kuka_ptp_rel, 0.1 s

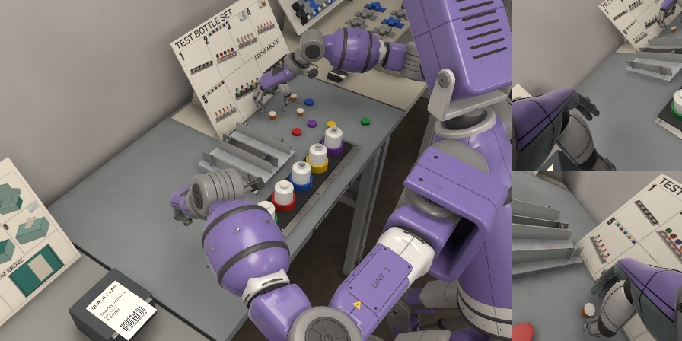R joints 94 44 -63 81 73 -60 -3, 634 -188 42, 0 0 -100, 82 57 0, 42, tips 15 18 124, 24 75 126, 6 76 125, -10 40 66. L joints 124 91 -86 121 -95 62 -164, 451 346 152, 0 0 -100, -96 27 0, 80, tips 15 1 124, 24 -94 126, 6 -94 125, -10 -40 66. Torso joints 399. Base. Camera -17 792 922, 42 -58 -70, -81 -58 -1

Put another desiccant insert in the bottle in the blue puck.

R: GRIP(42.4)
L: GRIP(79.1)
